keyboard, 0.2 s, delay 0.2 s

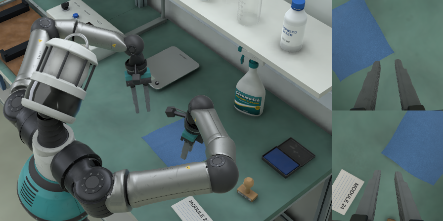R 36 1288 1115, -16 98 15, 51 -5 86, 25. L -105 1288 1306, 9 97 -24, -99 5 -16, 25. Camera 1412, -1 71 71, 100 2 0

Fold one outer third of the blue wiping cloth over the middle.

R> a12 f21 w7 e8 j2 L> d1 f21 s8 k2 q7 j1
